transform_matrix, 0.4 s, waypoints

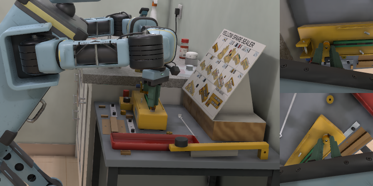R 461 -80 94, 0 0 -100, -61 -79 0, 18. L 462 129 94, 0 0 -100, -28 -96 0, 18. Base. Camera 217 -1636 536, 12 96 -25, 99 -10 9
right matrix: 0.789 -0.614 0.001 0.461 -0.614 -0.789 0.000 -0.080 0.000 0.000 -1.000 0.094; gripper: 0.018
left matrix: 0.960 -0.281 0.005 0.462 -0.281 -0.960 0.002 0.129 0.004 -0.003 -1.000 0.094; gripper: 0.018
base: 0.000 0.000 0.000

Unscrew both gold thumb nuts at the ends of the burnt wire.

right matrix: 0.954 0.301 0.001 0.460 0.301 -0.954 0.000 -0.080 0.001 0.000 -1.000 0.094; gripper: 0.010
left matrix: 0.778 0.628 0.005 0.462 0.628 -0.778 -0.001 0.130 0.003 0.003 -1.000 0.093; gripper: 0.010
